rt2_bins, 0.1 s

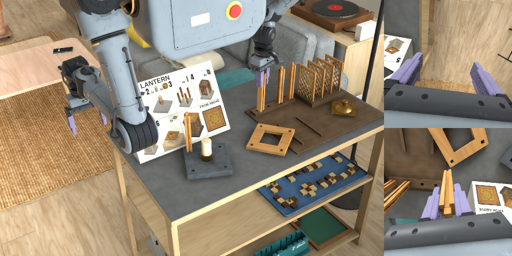R 274 -427 1041, 1 0 -100, -28 96 0, 25. L 274 280 1109, 0 0 -100, 0 100 0, 94. Base. Camera -991 533 1966, 72 -36 -59, -48 -87 -5

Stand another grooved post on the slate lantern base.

0 120 141 127 128 128 136 254 128 128 128 128 128 128 0 128 128 128
